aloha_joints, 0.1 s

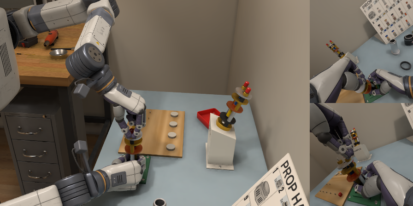R joints 21 50 -41 106 95 -16 26, 539 -107 864, 5 93 -36, 99 -1 12, 8, tips 22 30 124, 17 63 125, 6 43 72, -10 40 65, -21 39 58. L joints 106 -2 -103 89 68 -78 95, 539 -131 969, 3 0 -100, -100 0 -3, 0, tips 15 -41 124, 16 -55 125, 6 -43 72, -10 -41 64, -21 -39 58. Torso joints 631. Base. Camera 677 -841 1475, -9 86 -50, 99 11 1
[1.855, -0.028, -1.792, 1.554, 1.182, -1.370, 1.662, 0.00, 0.015, -0.041, 0.124, 0.016, -0.055, 0.125, 0.006, -0.043, 0.072, -0.010, -0.041, 0.064, -0.021, -0.039, 0.058, 0.374, 0.876, -0.715, 1.851, 1.664, -0.275, 0.456, 0.08, 0.022, 0.030, 0.124, 0.017, 0.063, 0.125, 0.006, 0.043, 0.072, -0.010, 0.040, 0.065, -0.021, 0.039, 0.058, 0.631, 0.000, 0.000, 0.000]

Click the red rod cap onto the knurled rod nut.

[1.852, -0.030, -1.793, 1.545, 1.182, -1.366, 1.655, 0.00, 0.015, -0.043, 0.124, 0.016, -0.051, 0.125, 0.006, -0.044, 0.074, -0.010, -0.041, 0.066, -0.021, -0.039, 0.060, 0.375, 0.868, -0.727, 1.832, 1.656, -0.285, 0.453, 0.09, 0.015, 0.030, 0.124, 0.015, 0.063, 0.125, 0.006, 0.043, 0.072, -0.010, 0.040, 0.064, -0.021, 0.039, 0.058, 0.631, 0.000, 0.000, 0.000]
